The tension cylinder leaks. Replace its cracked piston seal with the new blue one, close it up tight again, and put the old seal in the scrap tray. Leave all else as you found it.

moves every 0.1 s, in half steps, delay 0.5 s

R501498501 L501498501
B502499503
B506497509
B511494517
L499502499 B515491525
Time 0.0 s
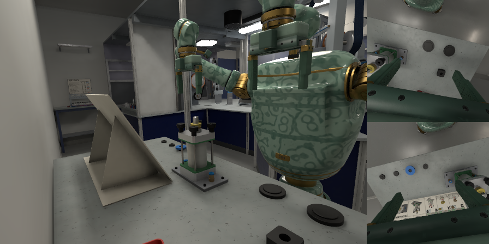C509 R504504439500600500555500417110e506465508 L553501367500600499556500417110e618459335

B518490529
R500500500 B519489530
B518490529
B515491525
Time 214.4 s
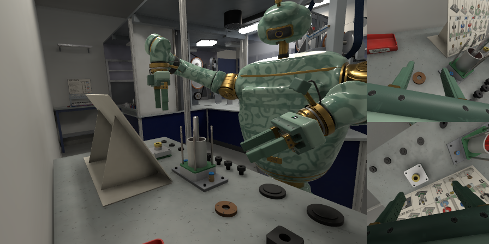C509 R477518434500600499536499407100e486469504 L531532351410543510511500599057e649521324

R500552503500486500500e494518497
R501526501
R501508501
hold
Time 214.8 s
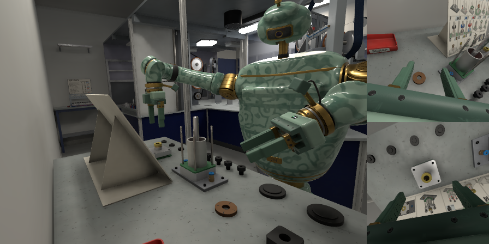C509 R470539443499600499551500414100e485480513 L530533351410543510511500599057e648521324

hold
R500522500
R500548500
R500576500500498500500
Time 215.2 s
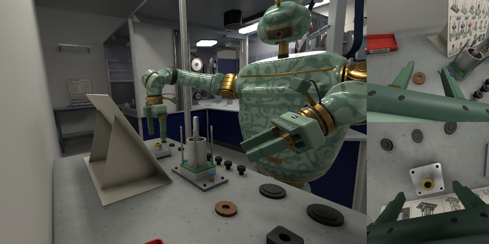C509 R470546443499600499556500417100e484482513 L531532351410543510511500599057e648521324

R501584499
R503570500
R501546501
R501522501
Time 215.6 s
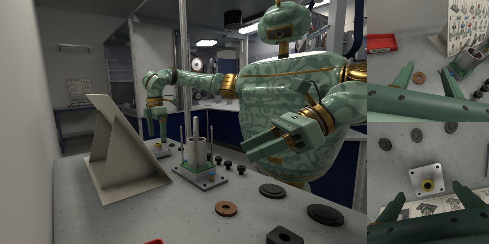C509 R470549443499600499556500417100e484483513 L531532351410543510511500599057e648521324

hold
hold
R501502501500500500460
R501502501500500500460
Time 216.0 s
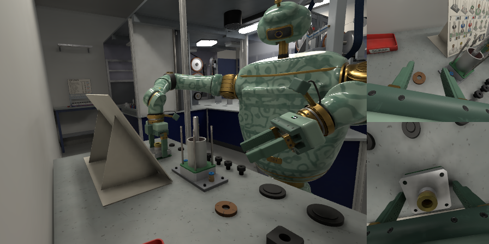C509 R470565443499600500557500418100e482489511 L530532351410543510511500599057e648521324

R501502501500500500460
R501502501500500500490
R501502501500500500490
R500502500500500500490
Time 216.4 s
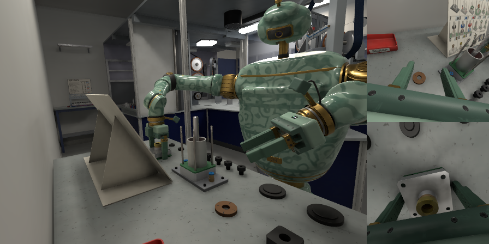C509 R470566443499600500557500418100e482490511 L531532351410543510511500599057e648521324

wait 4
R501486501
R501468501
R500438500
R500410500 L503498500
R501394499
R501388499
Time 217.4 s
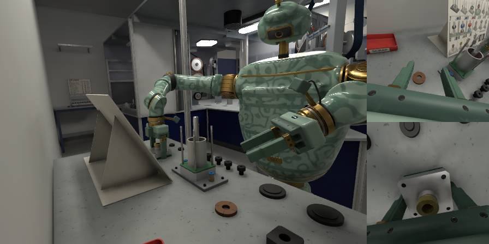C509 R470566443499600500557500418082e482490511 L531532351410543510511500599057e648521324

R503388500
R503388500e514450498
R507388490e513446488
R515394478e511446474
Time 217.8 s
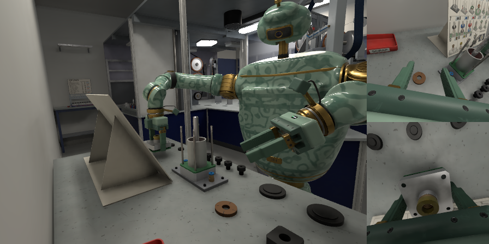C509 R470553443499600499557500418082e483484513 L530532351410543510511500599057e649521324

R530412453e508448455
R544436433
R553466416
R558486412
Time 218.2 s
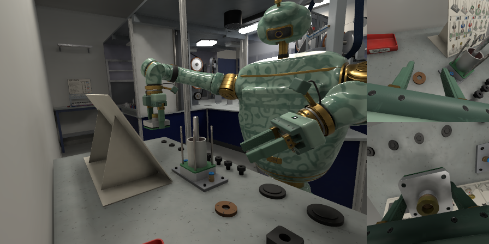C509 R470533443499600499557500418082e485478513 L530533351410543510511500599057e649521324

R559498411
R558502409
R559504408
R559502408
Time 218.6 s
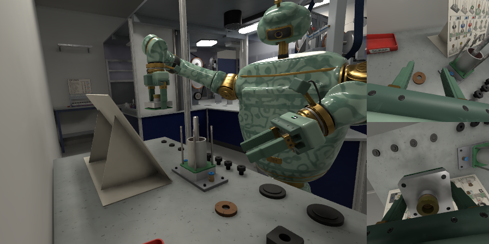C509 R477514432499600500557501418082e487465500 L530533351410543510511500599057e648521324

R559502411
R556502416
R545500431
R532500452
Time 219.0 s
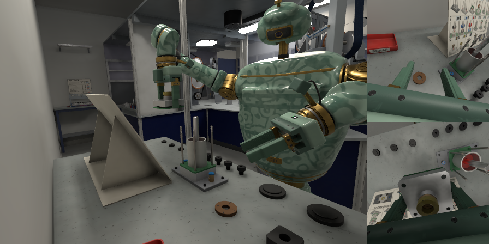C509 R488514413499600500556501417082e487463482 L530532351410543510511500599057e648521324

R515498475
R505498493499502499500
hold
hold
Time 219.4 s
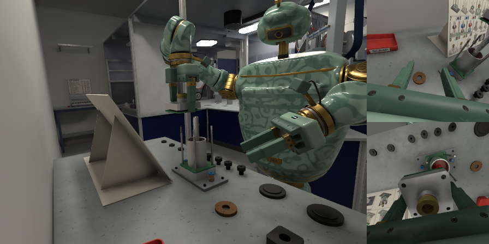C509 R500515394498600500557501418082e492462464 L530533350410543510511500599057e648521324

R501496501
hold
R508496506
R518496514500498500500
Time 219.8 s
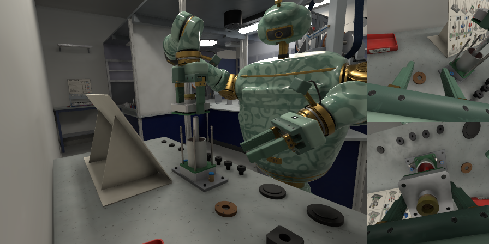C509 R503516390499600500556500417082e493463461 L530532351410543510511500599057e648521324

R522502515
R516508512
R510514507
R506516503
R501520501
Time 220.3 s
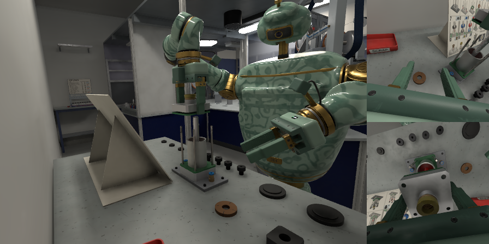C509 R504516391499600499556500417082e493463462 L530533350410543510511500599057e649521324

R501522501
R501522501
R501520501
R501516501
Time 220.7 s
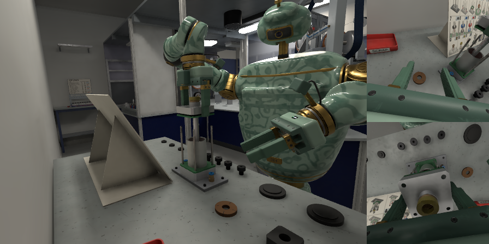C509 R506518392499600500557500418082e492463462 L530533350410543510511500599057e649521324

R501512501
R501512501
R501510501
R501506501
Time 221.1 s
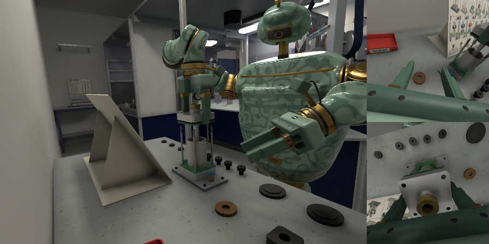C509 R506524392499600500557500418082e490467462 L530533351410543510511500599057e649521324

hold
R501498501
hold
hold
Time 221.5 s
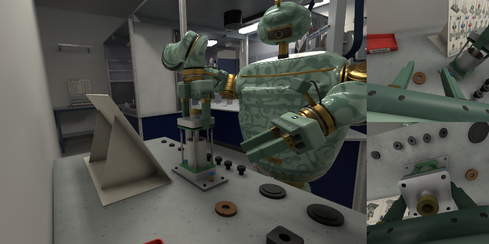C509 R506527392499600500557500418082e489469462 L530533351410543510511500599057e649521324

R500508500
R500520500
R501528501
R503526503
R501520501
R501516501
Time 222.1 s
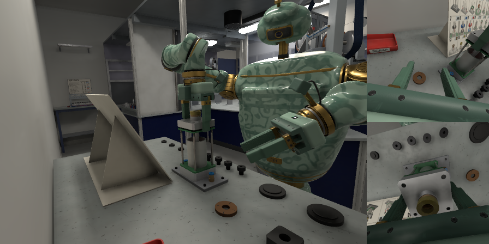C509 R506528392499600500557500418082e489469462 L530533351410543510511500599057e649521324

R501514501
R501512501
R501512501
R501510501500500500500
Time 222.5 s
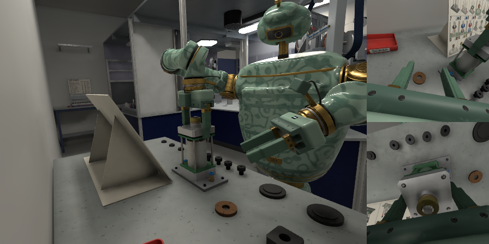C509 R506534392499600500557500418082e488472461 L530533351410543510511500599057e648521324

hold
hold
hold
hold
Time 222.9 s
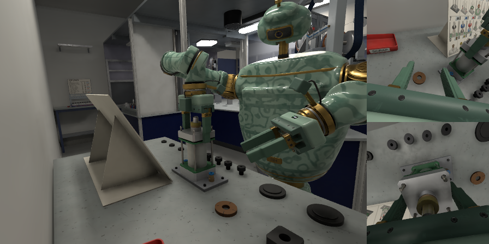C509 R506536392499600499557500418082e488473461 L531532351410543510511500599057e649521324

R501506501500500500512
hold
hold
hold
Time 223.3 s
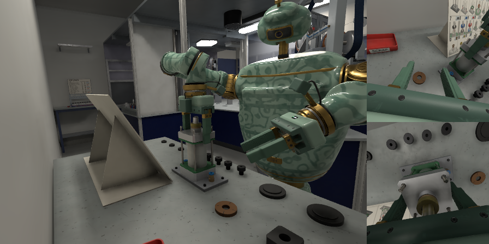C509 R506537392498600499557500418082e487474461 L531533351410543510511500599057e648521324

hold
hold
R500496500
R500482500
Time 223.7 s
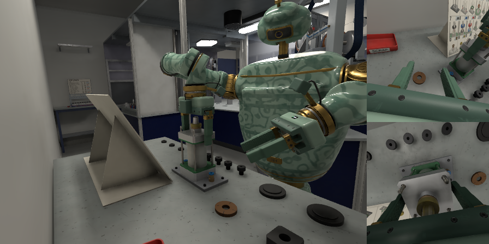C509 R506538392498600499557500418094e487474461 L531533351410543510511500599057e648521324

R501462501
R501448501
R500442500
R500440500
R501440504
R508438517500504500500
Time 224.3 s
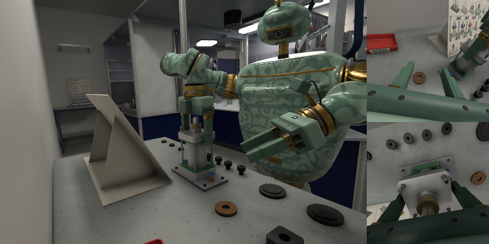C509 R506536392499600499557500418094e488472461 L530533351410543510511500599057e648521324

R514438536500510500500
R524462565500512500500
R534488591503512500500
R539508602503512500500
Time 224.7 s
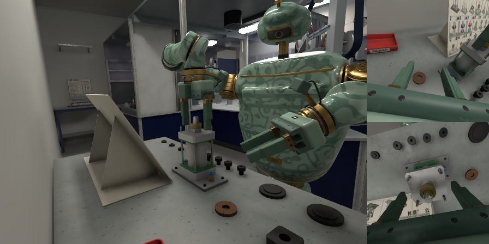C509 R506524392498600499556500417094e490466463 L531532351410543510511500599057e649521324

R537518599501514499460
R532544585500516500460e482520563
R524572565500516500460e480534540
R514594536501514499472e478544512
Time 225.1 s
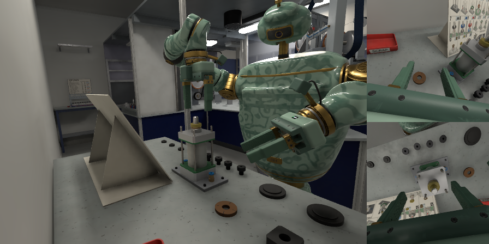C509 R510514402498600499551500414094e490461473 L531532350410543510511500599057e649521324

R507604513501512499500
R503608503501510499500
R501604501500508500500
R501580501
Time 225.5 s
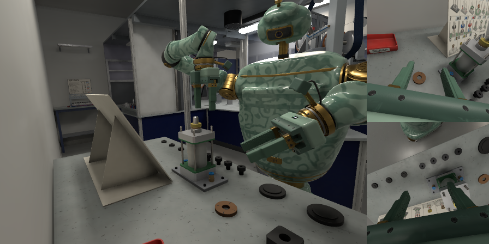C509 R517519419498600499543500410064e487464484 L531532351410543510511500599057e649521324

R501554501
R503528500499500499500
hold
R500500500
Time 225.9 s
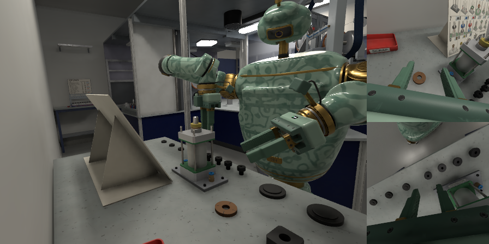C509 R519540423498600500535500406036e482474484 L531533351410543510511500599057e649521324

hold
R500502500
R500520500
R501542499
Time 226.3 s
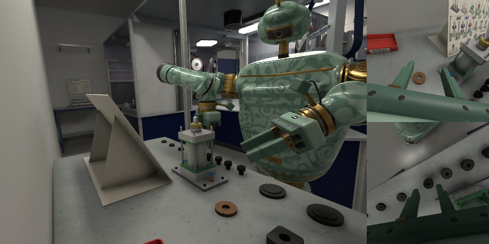C509 R519553423499600500533500406036e480481481 L531532351410543510511500599057e649521324

R501548499
R500544500
R500526500
hold
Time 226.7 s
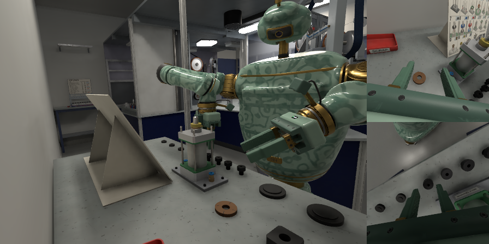C509 R519554423499600499533500406036e480482481 L531532351410543510511500599057e649521324

hold
R501498501500500500464
hold
hold
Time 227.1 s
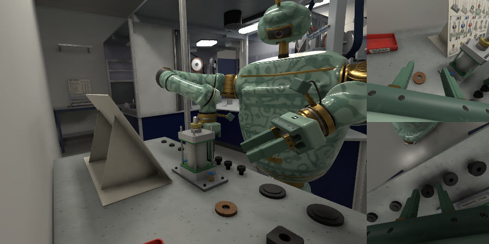C509 R519563423499600500533500406036e479486479 L531533351410543510511500599057e649521324

hold
hold
hold
R500478500
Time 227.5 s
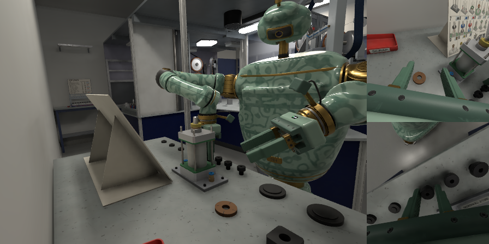C509 R519563423499600499533500406024e479487479 L531532351410543510511500599057e649521324

R500456500
R501428501
R501408501500498500500
R499396501501488501500
R497396500501478501500
R497394497503468500500
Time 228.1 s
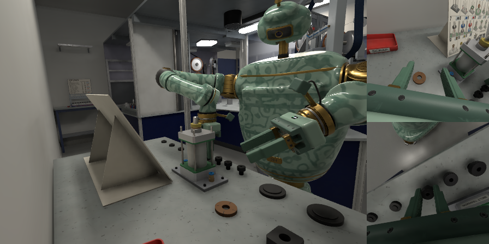C509 R519559423499600499533500406024e480484480 L530532351410543510511500599057e649521324

R493396493501462499500
R487402477500454500500
R479418457501450501500
R470444435501452501500
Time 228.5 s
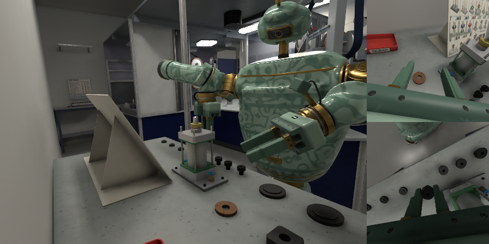C509 R518539423498600499541500409024e482473484 L531532351410543510511500599057e649521324

R465472421500456500500
R469490431500468500500
R477496451499478501500
R488500475499488501500
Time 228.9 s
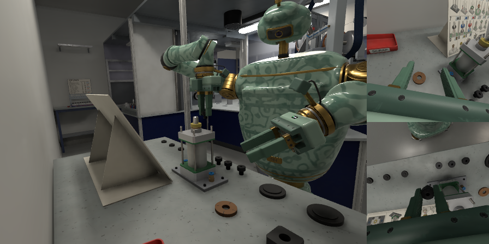C509 R516519418499600499567500426024e487463484 L531532351410543510511500599057e649521324

R496500493499496501500
R500500500
hold
R501502501
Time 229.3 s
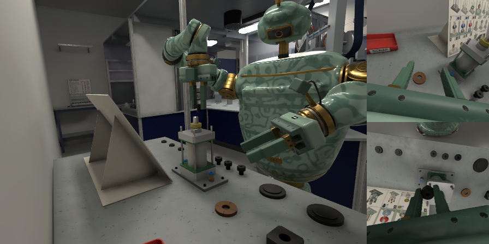C509 R509515404499600500583501444023e490461473 L530533350410543510511500599057e649521324

R500516500
R500530500
R501536501
R503536500
